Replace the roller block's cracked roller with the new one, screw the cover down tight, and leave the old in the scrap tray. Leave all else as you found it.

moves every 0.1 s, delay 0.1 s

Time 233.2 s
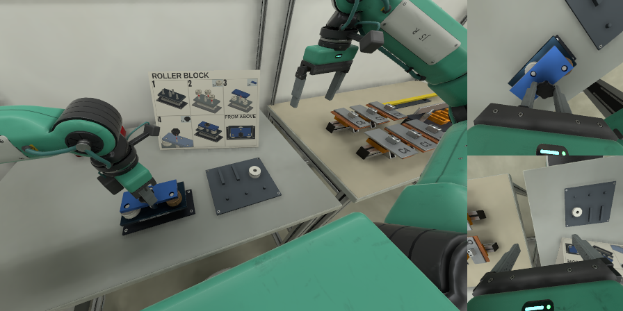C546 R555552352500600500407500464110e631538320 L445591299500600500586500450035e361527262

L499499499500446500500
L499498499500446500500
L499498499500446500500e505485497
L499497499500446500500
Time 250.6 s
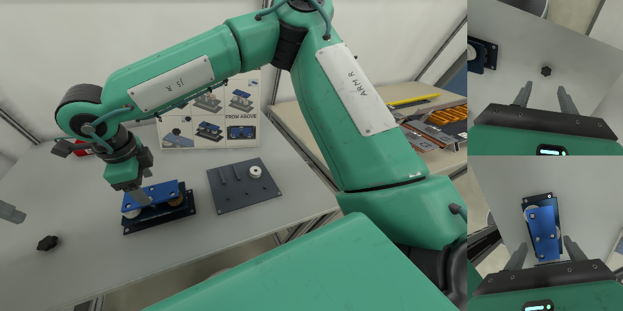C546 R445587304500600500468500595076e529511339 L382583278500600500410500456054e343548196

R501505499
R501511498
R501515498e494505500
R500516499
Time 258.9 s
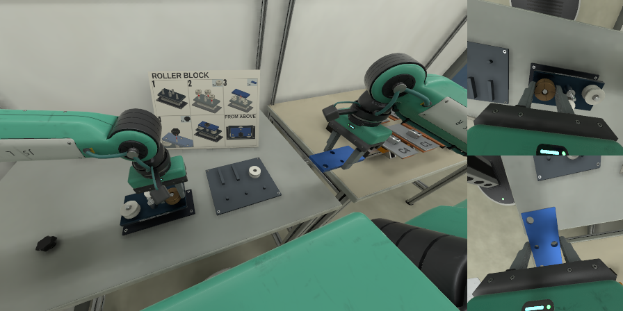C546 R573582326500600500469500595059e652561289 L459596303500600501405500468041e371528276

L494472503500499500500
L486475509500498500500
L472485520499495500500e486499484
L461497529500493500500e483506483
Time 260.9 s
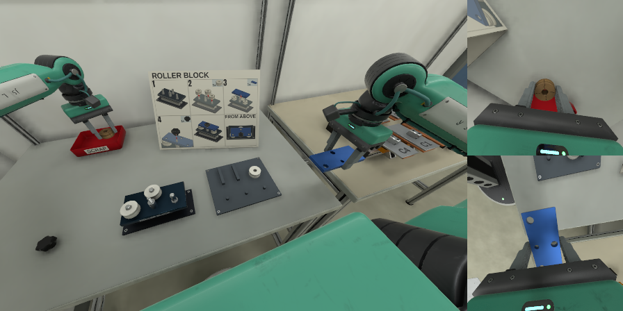C546 R574582326500600500469500595059e652561289 L381591365501600500434500425041e365537272

L462505533501492501500
L465511528501491501500
L476516518501493501500
L488520509501495501500
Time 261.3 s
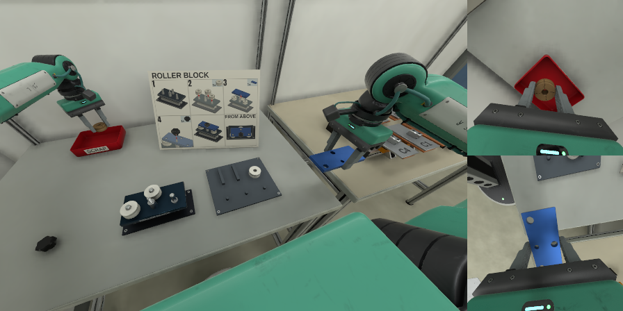C546 R574582325500600500469500595059e652561289 L365595378501600500444500417041e376542284

L496516503501497501500
L500510500500498500500
L501504499
hold
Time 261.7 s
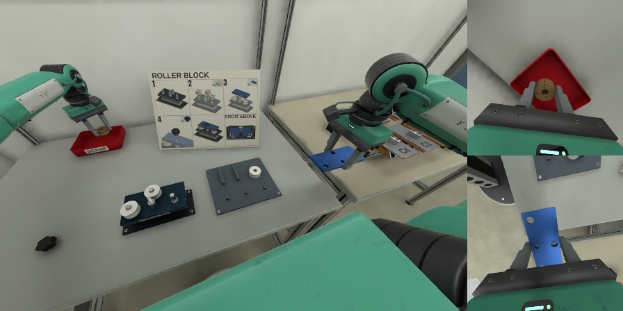C546 R574582325500600500469500595059e652561289 L363601380500600500447500415041e379546288

hold
hold
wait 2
L500505498
L499510498
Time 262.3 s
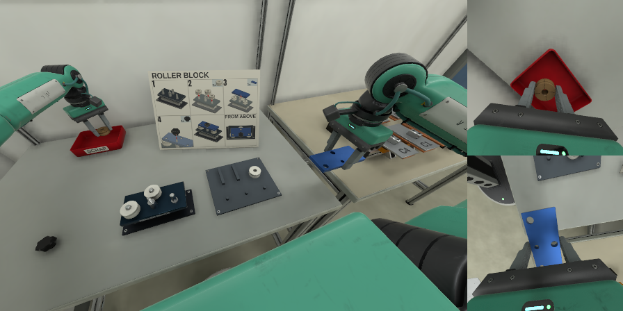C546 R574582325500600500469500595059e652561289 L363601380500600500447500415041e379546288

L497517500
L497520501
L498519500
L497514499
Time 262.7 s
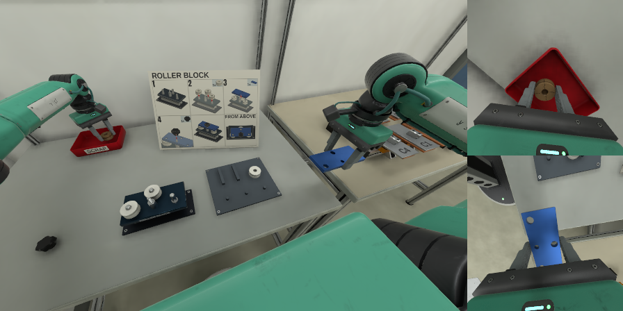C546 R574582325500600500469500595059e652561289 L363608381500600500447500415041e380550289

L498509498
L499506498
hold
hold
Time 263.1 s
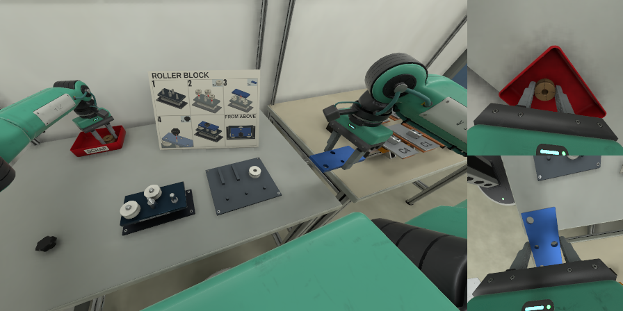C546 R574582325500600500469500595059e652561289 L362613381500600500447500415041e380553289

L500499498500500500514
L500499498500500500513
hold
hold
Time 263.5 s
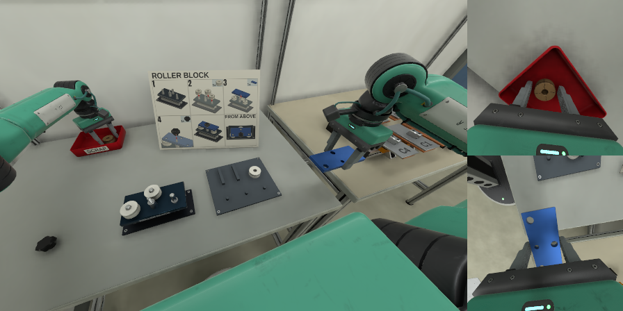C546 R574582325500600500469500595059e652561289 L362613381500600500447500415054e380553290

L500498498
L500492498
L499484498
L499473497
L501465497
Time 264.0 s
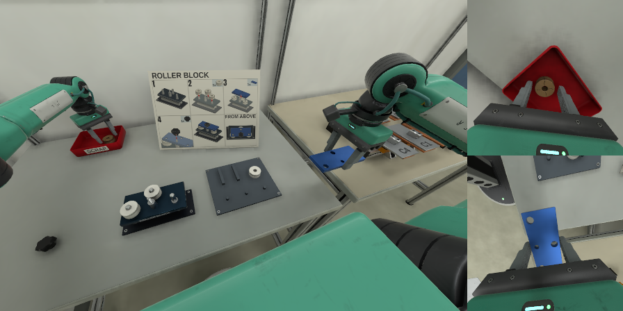C546 R574582325500600500469500595059e652561289 L362609381500600500447500415054e380551289

L509465492501501500500
L521473487500503500500
L535486480500504500500
L547496476500505500500e481487481
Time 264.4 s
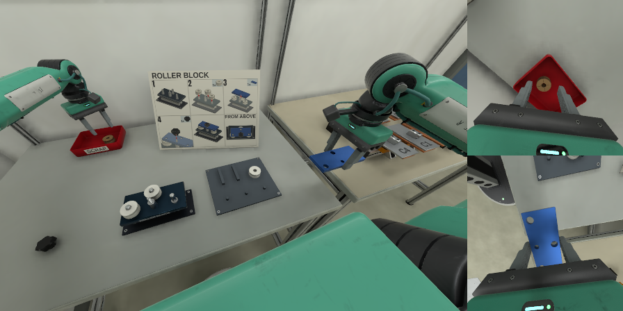C546 R574582325500600500469500595059e652561289 L368596378499600500445500417054e376544285

L551499474500506499500
L552498473500507499500
L551498471500507499500
L549498470499507499500
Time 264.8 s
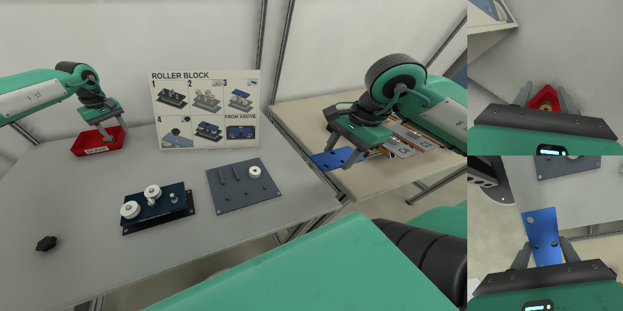C546 R574582325500600500469500595059e652561289 L390596367499600501437500422054e368539276

L549498470499507499500
L548498471500506499500
L549501473500506499500
L549503475499506499500e507495506
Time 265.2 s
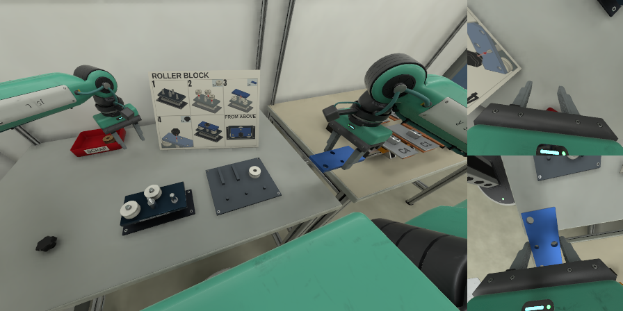C546 R574582326500600500469500595059e652561289 L411595355499600501430500428054e366536273

L552503476499507499500
L552500478500507500500
L553497481500507500500
L553496484500507499500
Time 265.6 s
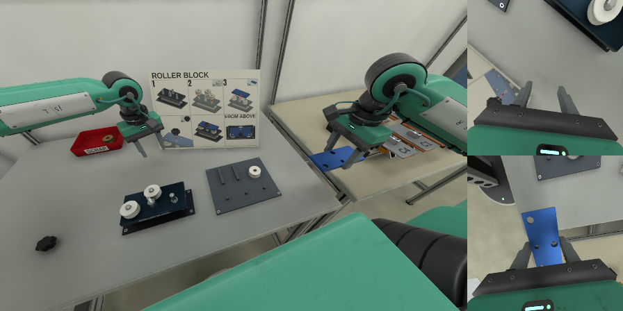C546 R573582326500600500469500595059e652561289 L433596346499600501423500436054e370534276

L554498487500507499500e526495522
L556500489500506499500e531495525
L557501491500506500500e535497526
L557502493500507500500e538499526
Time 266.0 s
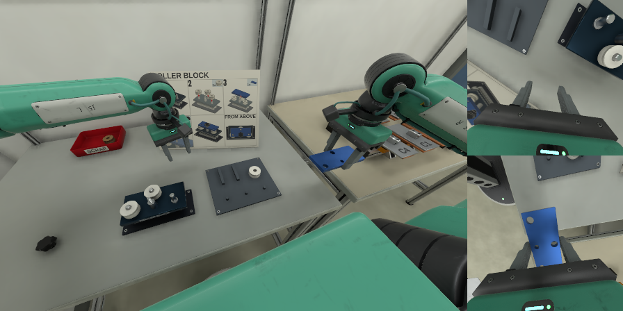C546 R573582326500600500469500595059e652561289 L457596341500600500418500443054e380531285

L556501495500507499500e540500525
L555498496500506499500
L555496497500506500500
L554496497500506500500
